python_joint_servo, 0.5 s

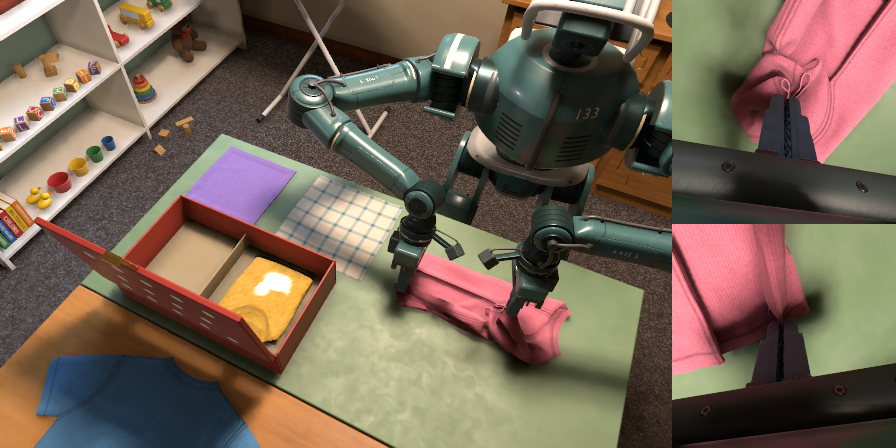R joints 99 47 -107 122 -110 73 -10, 441 -167 29, 34 0 -94, 94 -1 34, 3. L joints 94 25 -90 106 85 -89 2, 437 46 79, 16 -1 -99, -97 -18 -16, 3. Torso joints 283. Base. Camera 993 -67 946, -56 -25 -79, -40 92 -1
right.servo_j([1.736, 0.822, -1.874, 2.135, -1.917, 1.282, -0.173])
right.gripper.move(0.003)
left.servo_j([1.640, 0.433, -1.565, 1.853, 1.483, -1.558, 0.036])
left.gripper.move(0.003)
torso.move(0.283)
base.move(0.000, 0.000, 0.000)

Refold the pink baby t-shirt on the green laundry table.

right.servo_j([1.733, 0.821, -1.876, 2.135, -1.922, 1.280, -0.171])
right.gripper.move(0.000)
left.servo_j([1.615, 0.442, -1.627, 2.013, 1.366, -1.515, 0.241])
left.gripper.move(0.001)
torso.move(0.284)
